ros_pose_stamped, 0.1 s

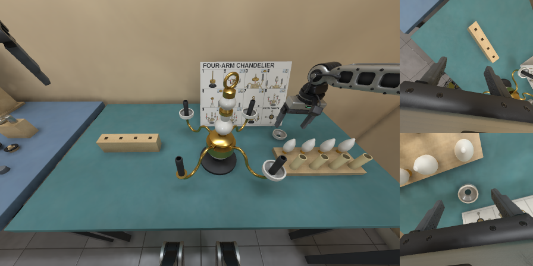R 530 -374 105, 2 -1 -100, 8 100 -1, 95. L 365 353 357, 20 8 -98, 64 -77 7, 76. Base. Head 0 46. Camera 121 0 477, 70 0 -72, 0 -100 0
right_pose: {position: {x: 0.5299, y: -0.3735, z: 0.1046}, orientation: {x: 0.039, y: 0.999, z: -0.004, w: 0.012}}
right_gripper: {position: 0.0946}
left_pose: {position: {x: 0.3650, y: 0.3533, z: 0.3568}, orientation: {x: -0.934, y: -0.340, z: -0.111, w: 0.004}}
left_gripper: {position: 0.0758}
base: {forward: 0.0000, left: 0.0000, turn_left: 0.000}
head: {pan: -0.001, tilt: 0.800}

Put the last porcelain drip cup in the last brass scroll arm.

right_pose: {position: {x: 0.5516, y: -0.3753, z: 0.0742}, orientation: {x: 0.066, y: 0.998, z: -0.001, w: 0.004}}
base: {forward: -0.0002, left: 0.0000, turn_left: 0.000}
head: {pan: 0.001, tilt: 0.797}
